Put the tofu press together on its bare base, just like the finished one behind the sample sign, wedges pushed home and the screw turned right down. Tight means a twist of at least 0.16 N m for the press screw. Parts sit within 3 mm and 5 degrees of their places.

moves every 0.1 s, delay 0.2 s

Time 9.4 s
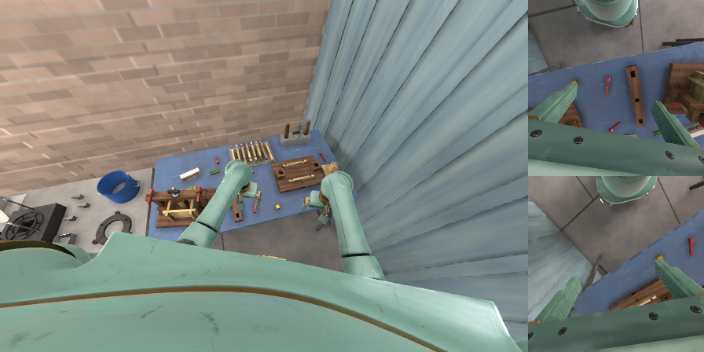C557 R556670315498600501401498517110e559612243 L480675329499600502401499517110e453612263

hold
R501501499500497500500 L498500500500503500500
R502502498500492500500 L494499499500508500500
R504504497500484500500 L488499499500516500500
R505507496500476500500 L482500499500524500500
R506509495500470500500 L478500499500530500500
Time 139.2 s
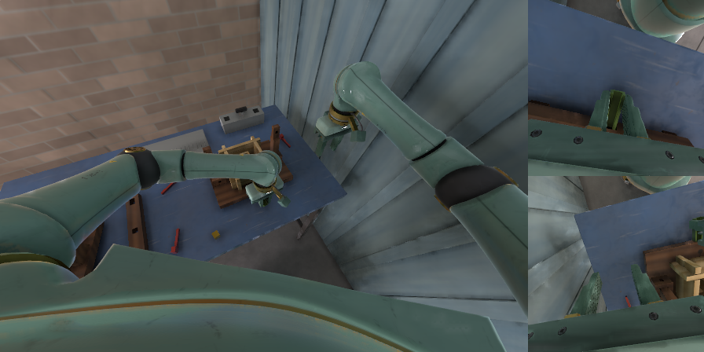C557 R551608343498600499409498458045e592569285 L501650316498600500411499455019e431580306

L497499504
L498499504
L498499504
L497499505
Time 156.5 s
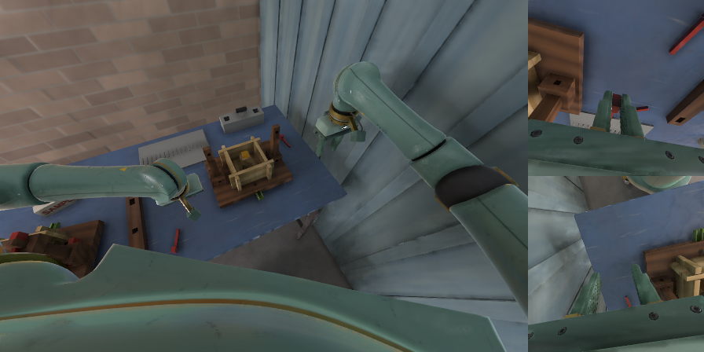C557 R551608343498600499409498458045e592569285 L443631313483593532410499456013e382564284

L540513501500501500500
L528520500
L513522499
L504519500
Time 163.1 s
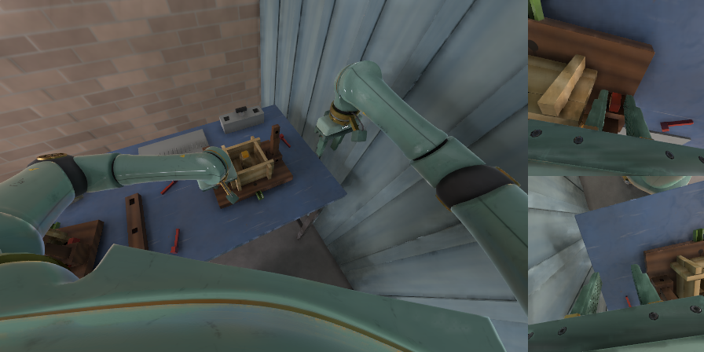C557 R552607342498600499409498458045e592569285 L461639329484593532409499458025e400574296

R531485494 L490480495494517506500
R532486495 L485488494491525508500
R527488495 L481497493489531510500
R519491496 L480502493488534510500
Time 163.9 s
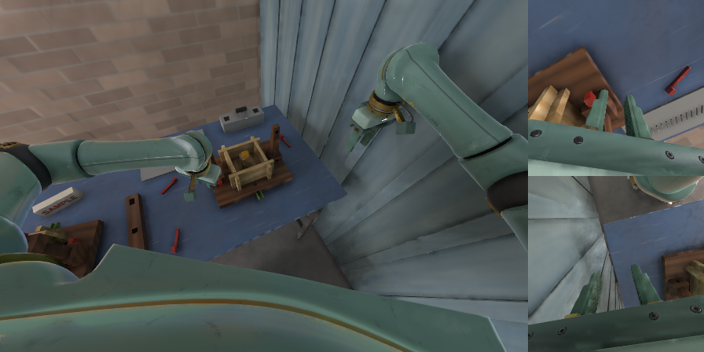C557 R571599339498600499409498458045e606563279 L449631325483597519408478531025e391565294

L481503498487536506500
L482503498486537504500
L482503500486536503500
L483504501486536502500
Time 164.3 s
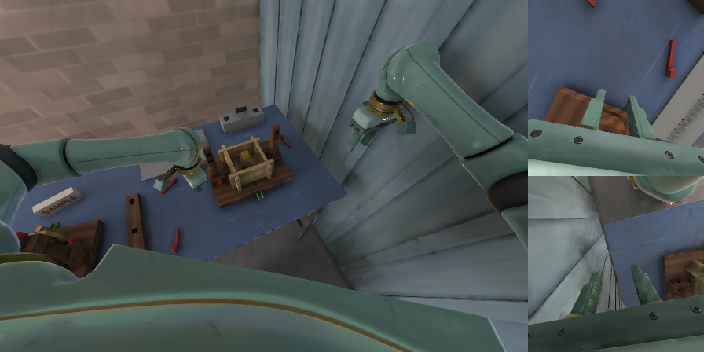C557 R571599339498600499409498458045e606562279 L441633325482598508441483579032e387563292

L483504501486536501500
L483503502485537500500
L484503503485536499500
L485503505485536498500
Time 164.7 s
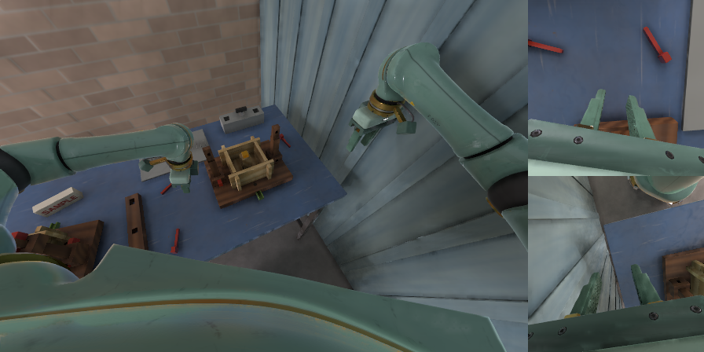C557 R571599339498600499409498458045e606562279 L433635325481598496492502600032e385562290

L485503506485536497500
L485502506485535496500
L486502507485535495500
L487503509485535494500
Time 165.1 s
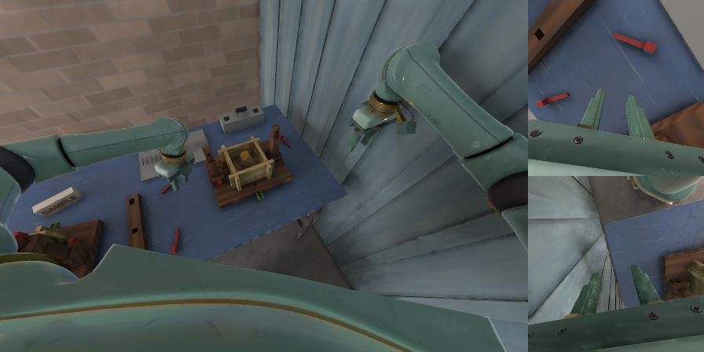C557 R571599339498600499409498458045e606562279 L427636328480597484546524585032e386562291

L487503510485535493500
L487503511484535492500
L487503512484534491500
L487502513484534490500
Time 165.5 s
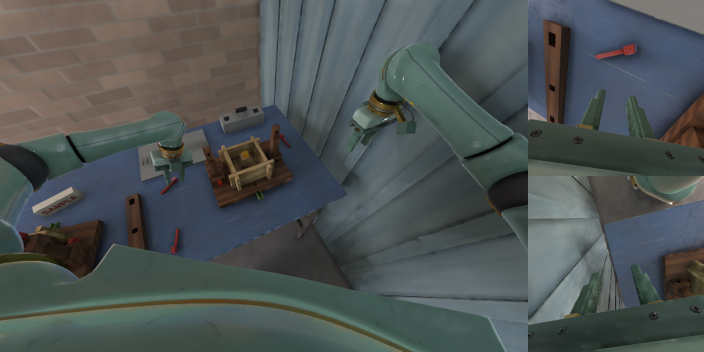C557 R571599339498600499409498458045e606562279 L421638331478593472584533542032e389564293

L488502514484534489500
L489503516484533488500
L490503516485531488500
L492503513487526489500
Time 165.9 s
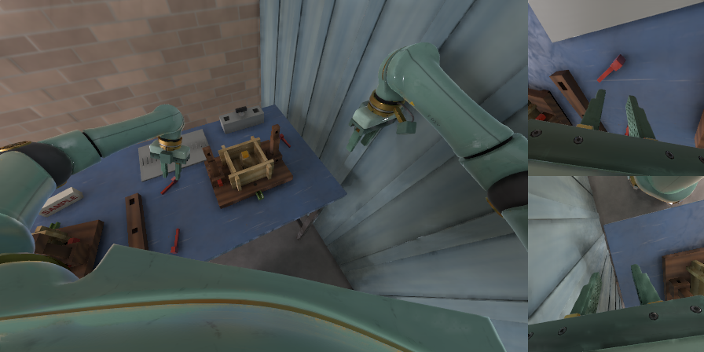C557 R571599339498600499409498458045e606562279 L415639338475588459596518480032e397568298

L493505511490520491500
L496510507495513495500
L498511503498506498500
L499507500
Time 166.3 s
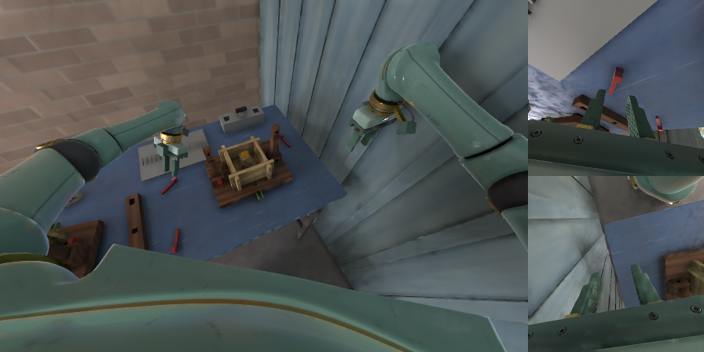C557 R571599339498600499409498458045e606562279 L412642343473584453587500450032e406571302

L500502500501501500500
hold
L500499500500500500500
hold
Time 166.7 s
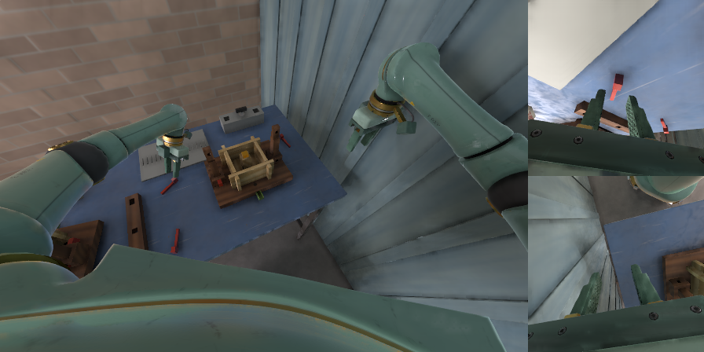C557 R571599339498600499409498458045e606562279 L412644343473584454585499448032e407572302

hold
L500508499
L499517499
L499520498
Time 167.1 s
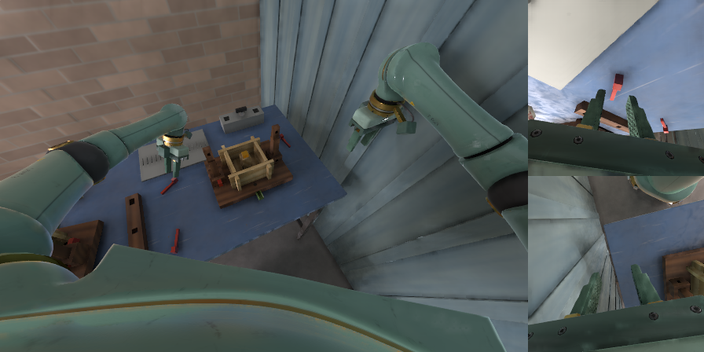C557 R571599339498600499409498458045e606562279 L412644343473584453585499448032e407572302

L500518498501500500500
L500511499
L500504499501500500468
L499501499
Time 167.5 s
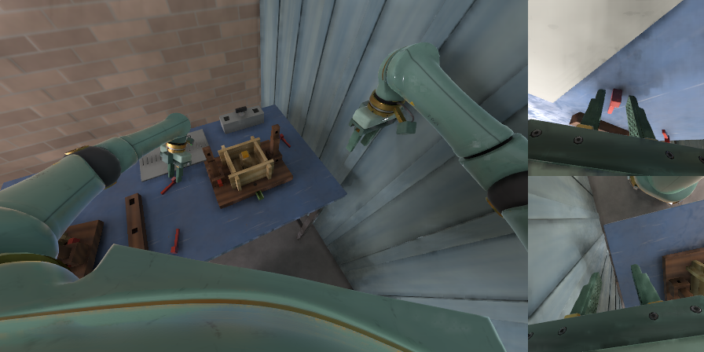C557 R571599339498600499409498458045e606562279 L412653342473584453586499448032e411576302

hold
hold
L500498500
L500490500
L500478500
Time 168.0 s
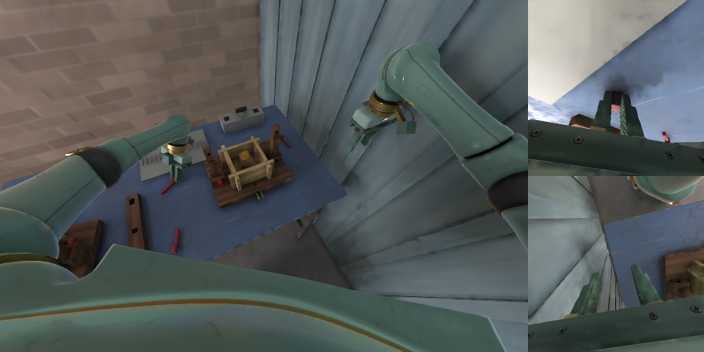C557 R571599339498600499409498458045e606562279 L412653342473584454586499448013e412576302

L503464501501497501500
L506452504502494503500
L513446508505489505500
L521446513509483508500
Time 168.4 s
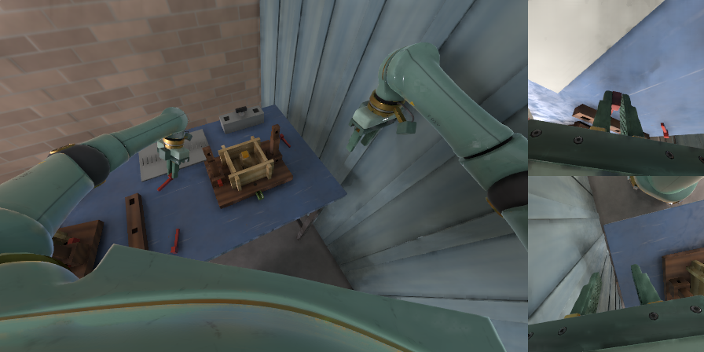C557 R571599339498600499409498458045e606562279 L413641343473585455587502451013e404570302

L528454517513476510500
L534464519516471511500
L537475519518468512500
L537484518518468511500
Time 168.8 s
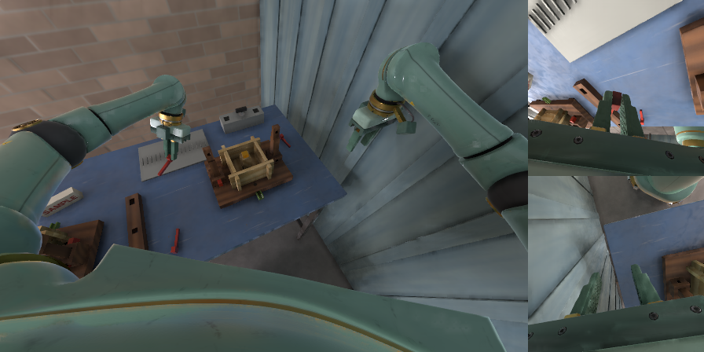C557 R571599339498600499409498458045e606562279 L421622348474588461595517474013e403560306

L537487516518467509500
L536488514518467508500
L536488512519467508500
L535488510519466507500
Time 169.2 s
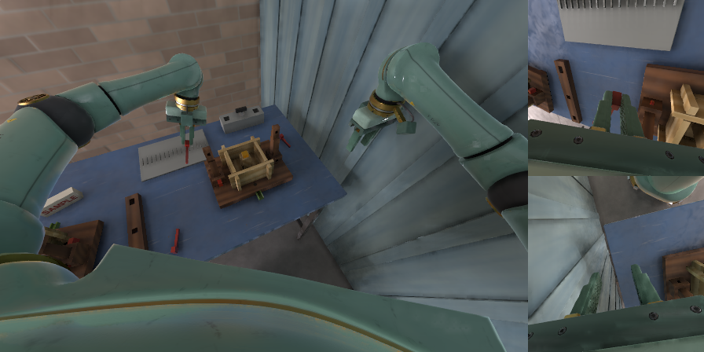C557 R571599339498600499409498458045e606562279 L437614357475593473590533528013e410553312

L534488508518466505500
L534488506518466503500
L534488504518466502500
L534487503518466501500
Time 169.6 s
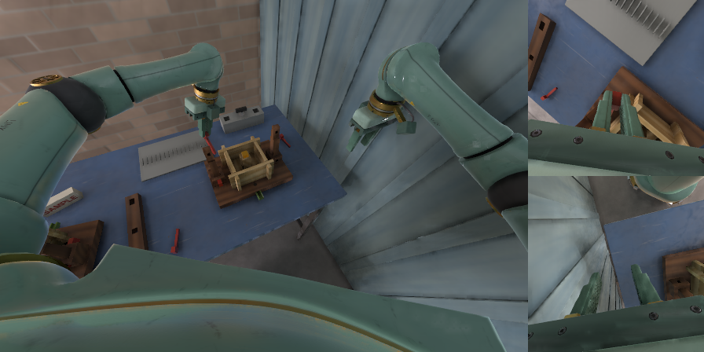C557 R571599339498600499409498458045e606562279 L454608363476596489554523581013e420546316

L535487501518466500500
L535488499518465499500
L534488496517465498500
L533487495517466496500
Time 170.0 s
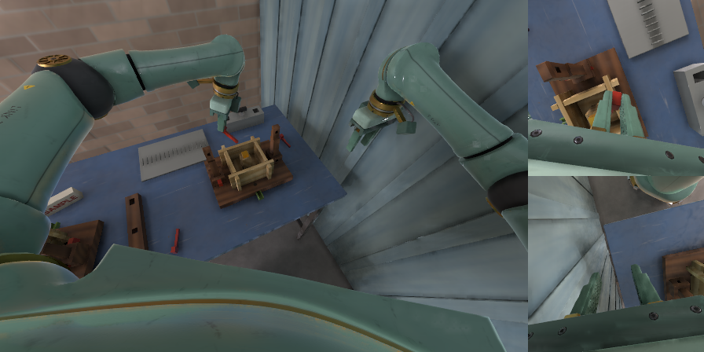C557 R571599339498600499409498458045e606562279 L467603364476597502511501599013e425541318

L534487493518466495500
R500499499 L534487491518466494500
L533487489517466493500
L533487487517466492500
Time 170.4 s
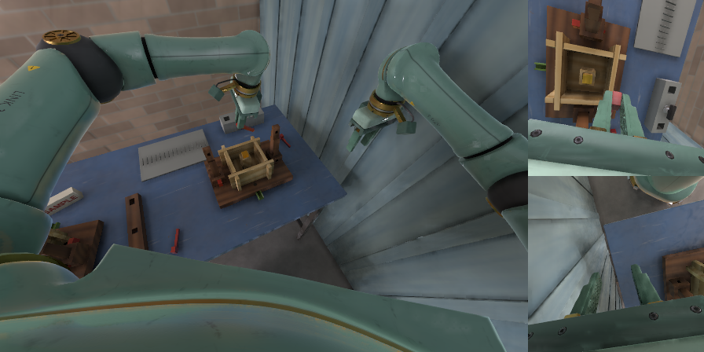C557 R571599339498600499409498458045e606562279 L482598362476596516459476588013e433534319

L533487485517466490500
L533487484517467489500
L533487482517467488500
L533488479516468487500
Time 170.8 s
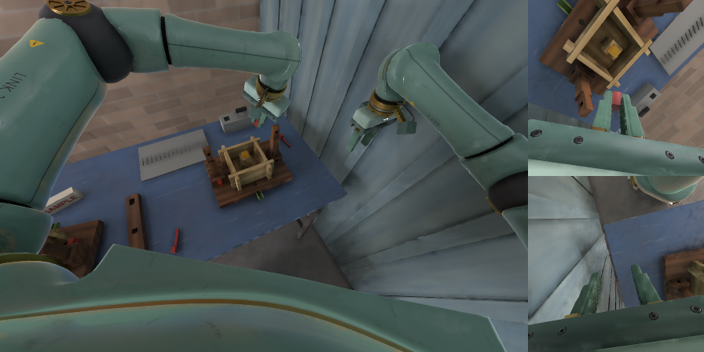C557 R571599339498600499409498458045e606562279 L497592356476593529419465546013e443525319

L532495478516469486500
L529504478515471486500
L525518480513475487500
L521533483511479489500
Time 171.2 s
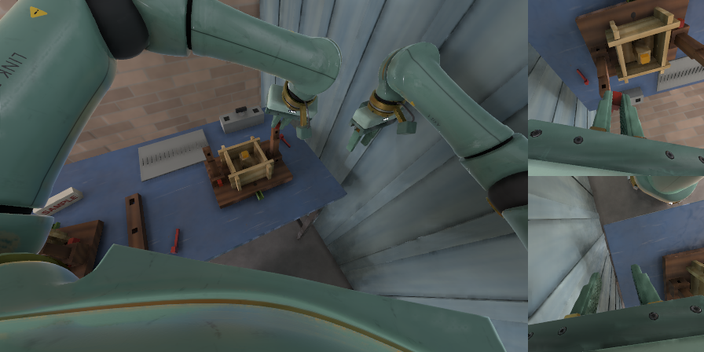C557 R571599339498600499409498458045e606562279 L511588347476588541403477493013e456516316

L514546488508486492500
L508555492505492495500
L504559496
L501559499e506548501
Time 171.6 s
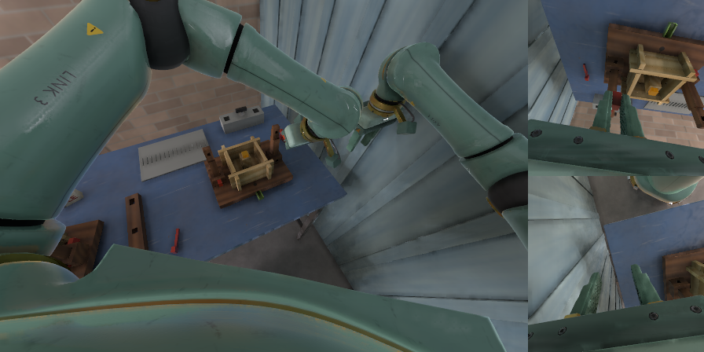C557 R571599339498600499409498458045e606562279 L521605340476584548409497459013e471525313

L499556499500500499500e498554501
L499549499e495552498
L499537500e496539496
L498524500e496526496
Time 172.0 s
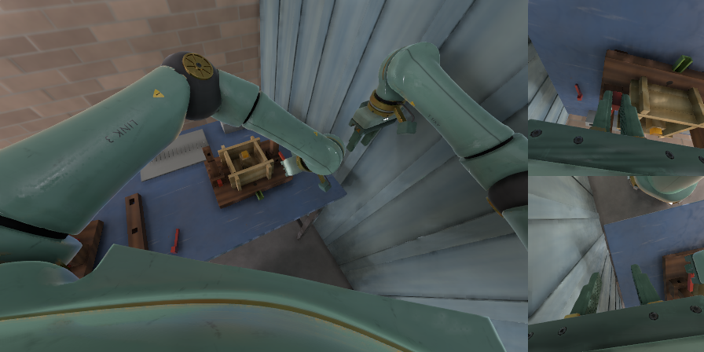C557 R571599339498600499409498458045e606562279 L522628339476584548410499457013e473541313

Re498503500 L498512500e496514498
hold
hold
hold
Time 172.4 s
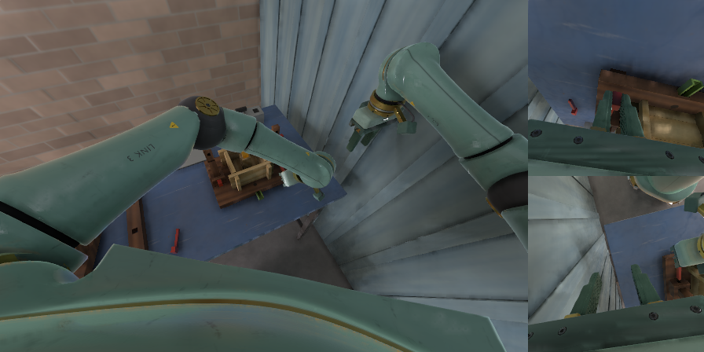C557 R571599339498600499409498458045e606563279 L522640339476584548410499457013e472554311

hold
L499500502
L498500504
L497500505
L497499505
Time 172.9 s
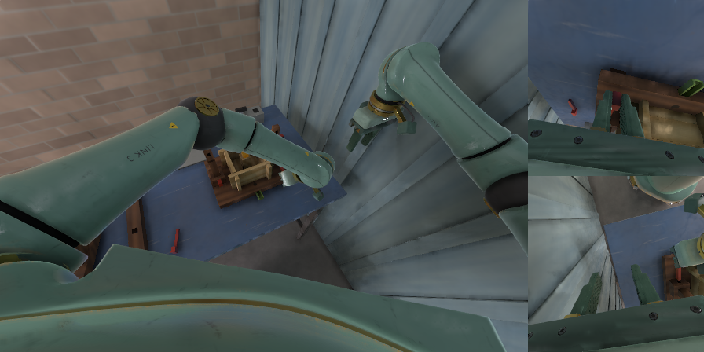C557 R571599339498600499409498458045e606563279 L521640340476584548410499457013e472554311

L498499504
L498499504
L498500504
L498500505
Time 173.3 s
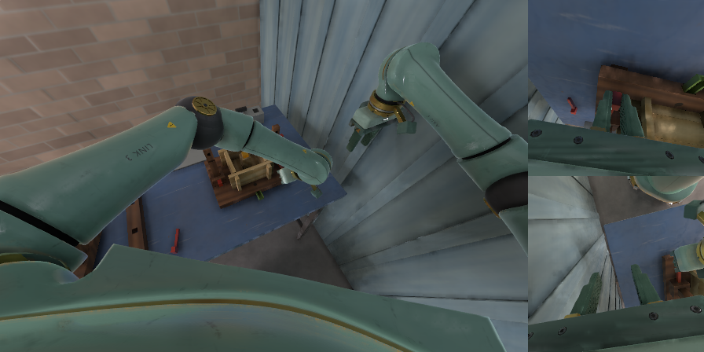C557 R571599339498600499409498458045e606563279 L520640342476584548409499458013e471554312

L497499505
L497499504
L498499504
L498499504
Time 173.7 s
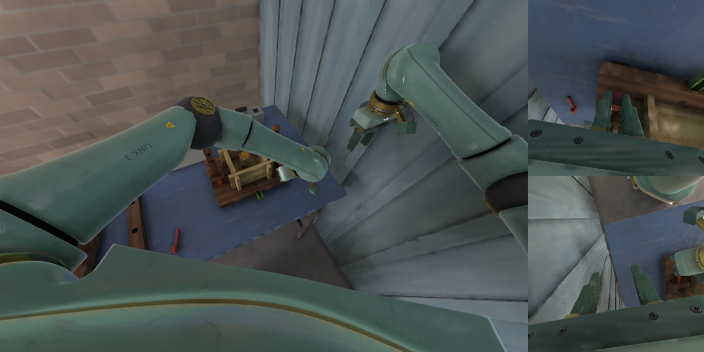C557 R571599339498600499409498458045e606563279 L519640344476584548410499457013e470555312

L498500504
L498500504
L497499504
L497499505
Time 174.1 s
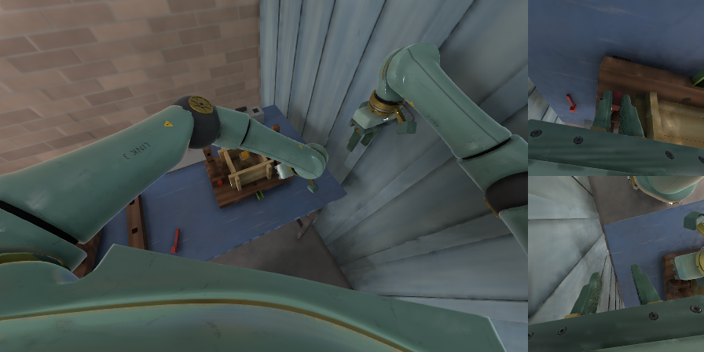C557 R571599339498600499409498458045e606563279 L519640346476584548410499457013e469555312

L498499505
L498500504
L498500504
L498500504
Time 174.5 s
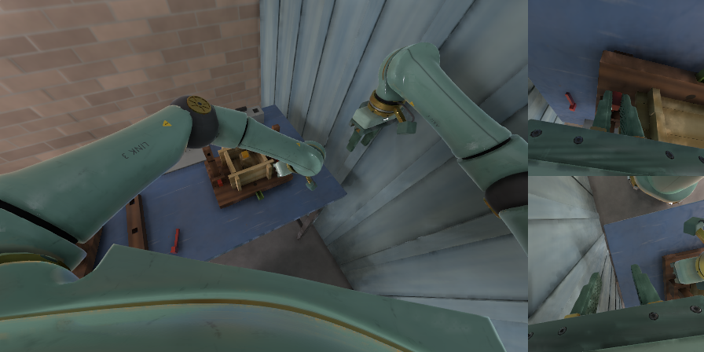C557 R571599339498600499409498458045e606563279 L518640348476584548410499457013e469555313

L497499504
L497499505
L498499505
L498500504
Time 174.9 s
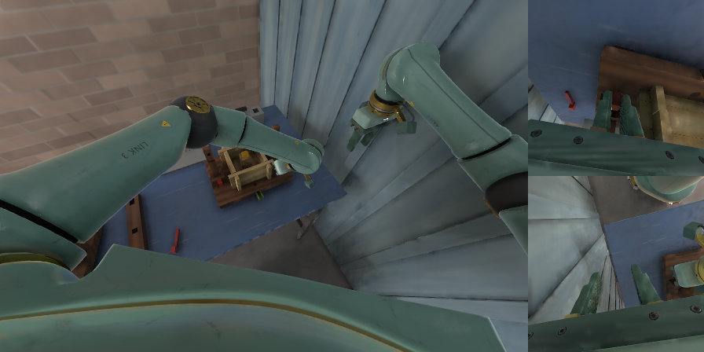C557 R571599339498600499409498458045e606563279 L516640350476584548410499457013e468555313

L498500504
L498500504
L497499504
L497499504
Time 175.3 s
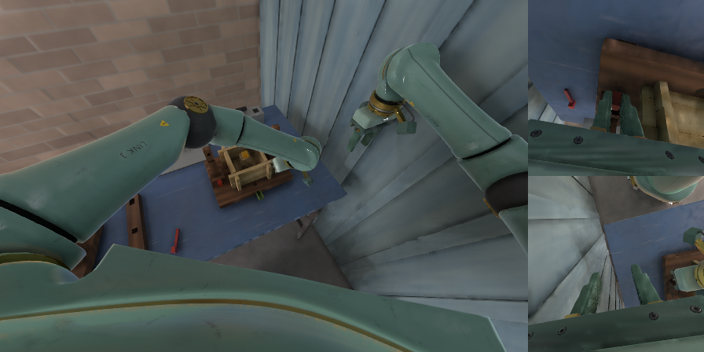C557 R571599339498600499409498458045e606563279 L516640352476584548410499457013e467555313

L498499504
L498500503
L498500502
L499500502
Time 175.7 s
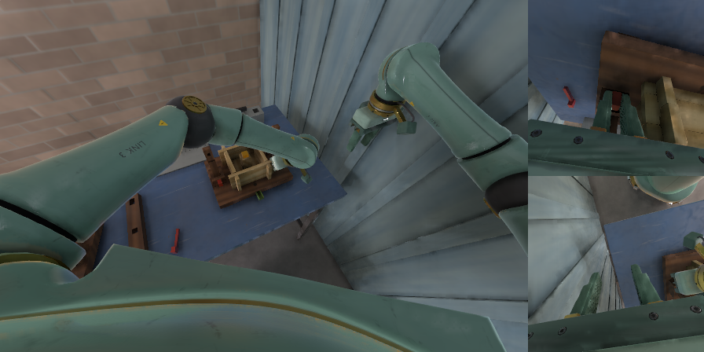C557 R571599339498600499409498458045e606563279 L515640354476584548409499457013e466555313

L499500502
L499499501
hold
hold
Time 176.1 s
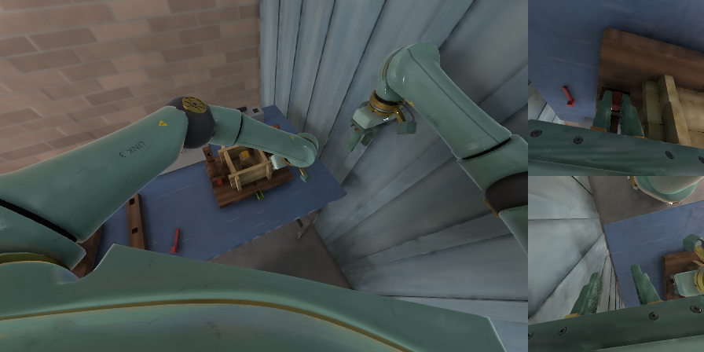C557 R571599339498600499409498458045e606563279 L514640355476584548410499457013e466556314

L499499501501500500515
L499499501501500500512
hold
hold
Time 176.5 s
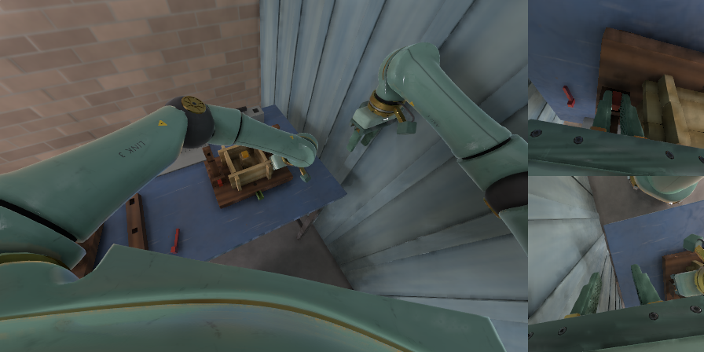C557 R571599339498600499409498458045e606563279 L514640355477584548409499458014e466555314

L500495499
L500486498499500500500
L499476499
L499466499
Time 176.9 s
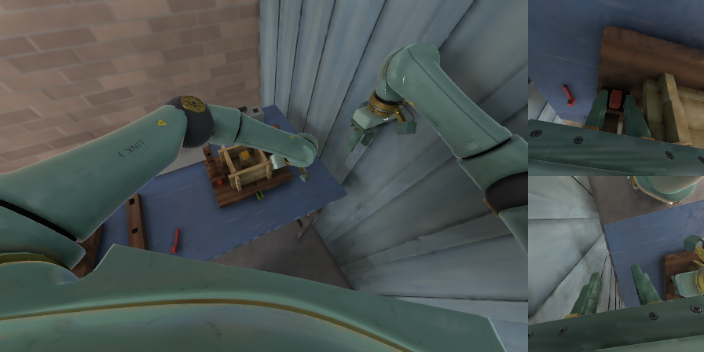C557 R571599339498600499409498458045e606563279 L514639355477584549409499458025e466555314

L494463497499500500500e488471508
L485468493497500499500e479471509
L473478487494501498500
L460487481491502498500
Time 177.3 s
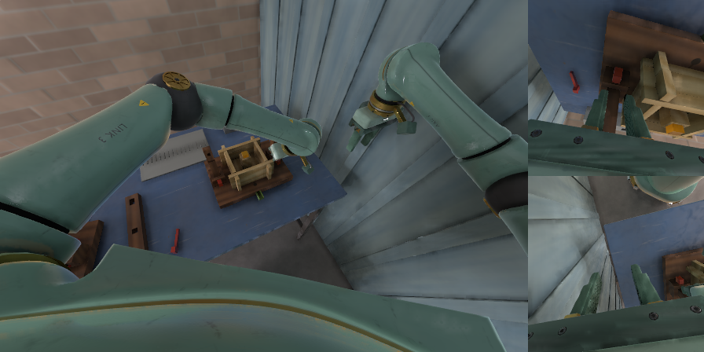C557 R571599339498600499409498458045e606563279 L513626354477585548409499458025e461545317

L452494477489502497500
L448497474488502496500
L447498473488502496500
L447500473488502497500
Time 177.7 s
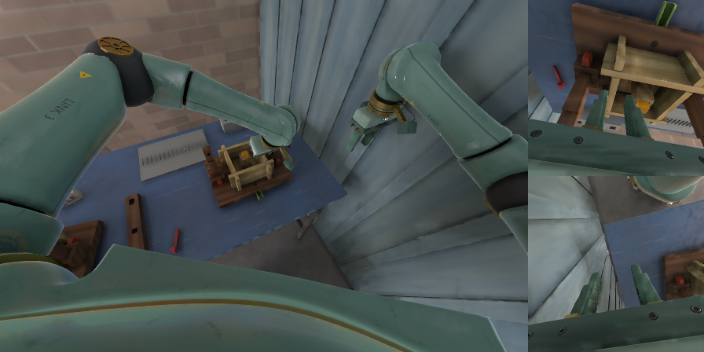C557 R571599339498600499409498458045e606563279 L497619347482591538408498461025e442536320

L447500473488502497500
L446500472488502496500
L446500472488502496500
L447502473488502496500
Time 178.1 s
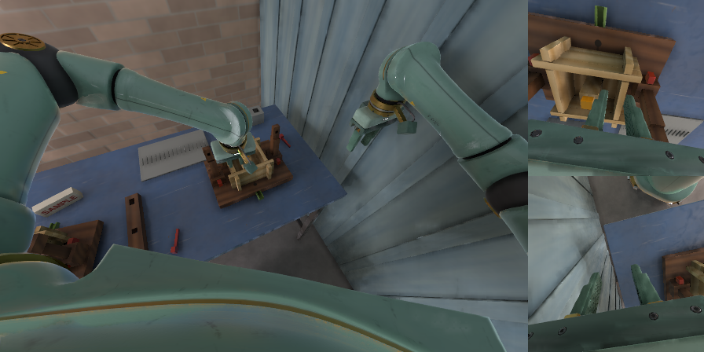C557 R571599339498600499409498458045e606563279 L474618335489597523407498465025e414535315

L453508475489502496500
L463516480492502497500
L475520486494501498500
L486520492
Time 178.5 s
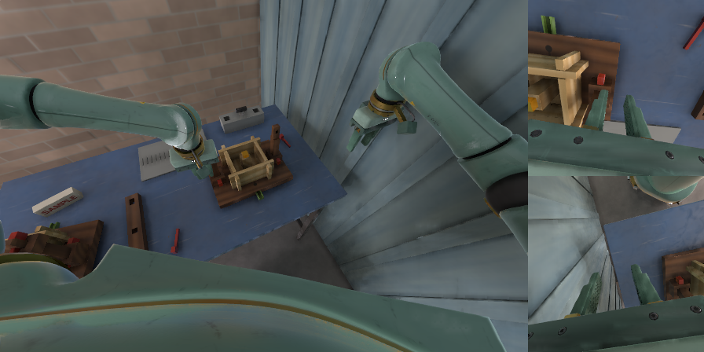C557 R571598339498600499409498458045e606563279 L452619324496600507405499468025e390537300

L494516497
hold
L500501499
hold
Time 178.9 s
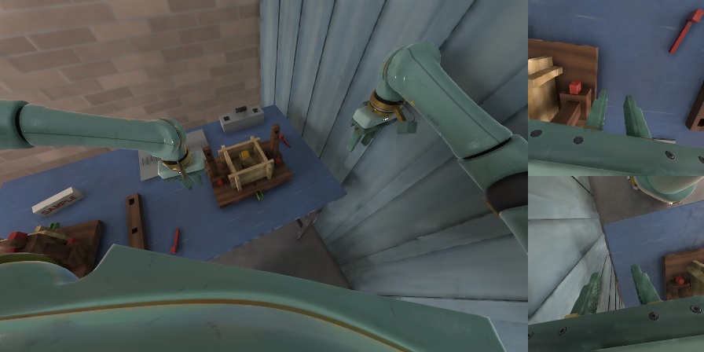C557 R571598339498600499409498458045e606563279 L445628320498600502405499469025e385541295

hold
B499502504
B495508517
B490514534
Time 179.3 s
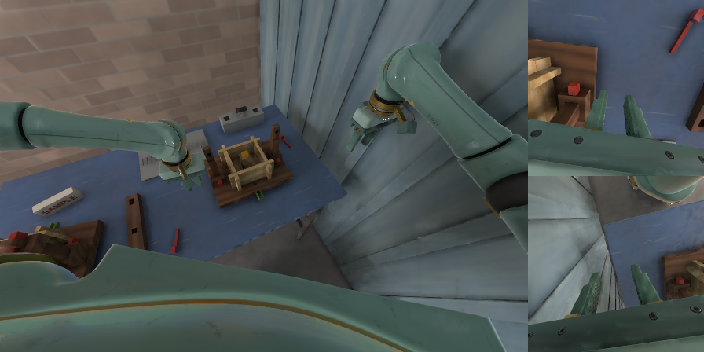C557 R571598339498600499409498458045e606563279 L445628320498600502405499469025e385541295

B487519544
B488519543
B491514533
B496506515
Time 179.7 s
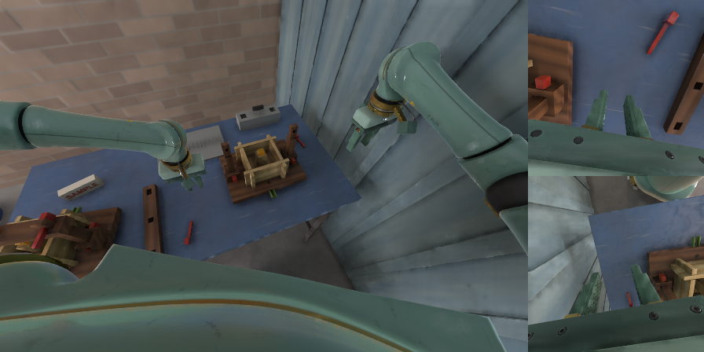C557 R571598339498600499409498458045e606563279 L445628320498600502405499469025e385541295

hold
hold
hold
hold
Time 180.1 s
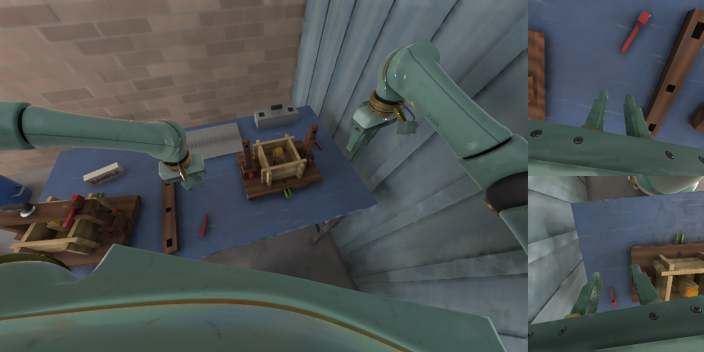C557 R571599339498600499409498458045e606563279 L445628320498600502405499469025e384541295

hold
hold
L494503497
L484506494500500500539
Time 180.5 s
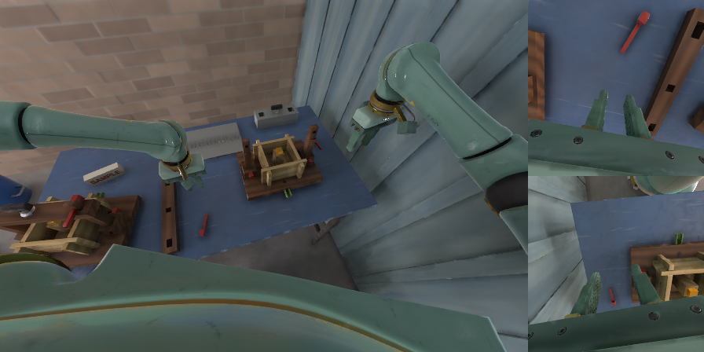C557 R571598339498600499409498458045e606563279 L445628320498600502405499469025e385541295

L473510490
L466514486
L460517484
L459518484
